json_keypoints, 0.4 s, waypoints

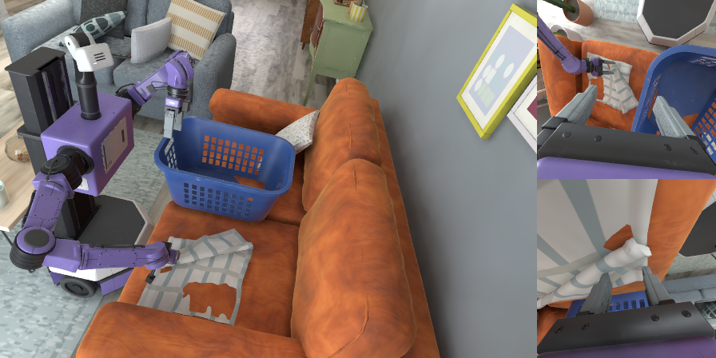R 441 -252 49, 2 62 -79, -100 1 -2, 52. L 378 -35 465, 0 -31 -95, 0 95 -31, 94. Camera 713 -1031 1202, 3 76 -65, 98 13 18
{"right": {"points": [439.0, -326.3, 143.8, 477.1, -252.7, 49.9, 405.5, -252.2, 48.6]}, "left": {"points": [378.6, 2.4, 579.6, 378.6, 19.5, 447.8, 378.3, -88.9, 483.1]}}

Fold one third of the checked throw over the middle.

{"right": {"points": [445.5, -330.1, 169.2, 483.6, -257.1, 74.9, 412.0, -256.6, 73.5]}, "left": {"points": [378.6, 2.7, 579.6, 378.6, 19.7, 447.8, 378.3, -88.7, 483.1]}}
